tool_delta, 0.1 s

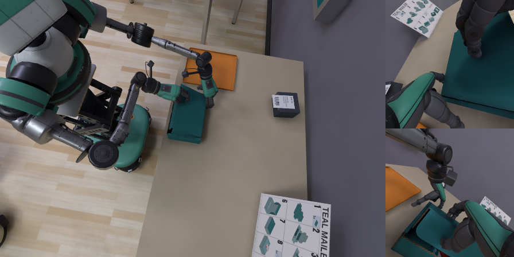R -15 841 441, 38 92 -5, 91 -39 -12, 50, tips 13 13 124, 24 78 125, 6 78 125, -10 41 61, -22 40 55. L 106 921 495, -8 99 11, -46 -13 88, 96, tips 15 12 123, 23 -106 124, 6 -106 126, -10 -40 66, -21 -39 60. Base. Camera 1756, 5 94 33, 100 -5 0

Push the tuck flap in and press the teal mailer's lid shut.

R500504518496500500501t502500500i500503500m500503500r500499505l500499505 L500500500500500500499t500500500i501500500m500500500r500500500l500500500 B500500500
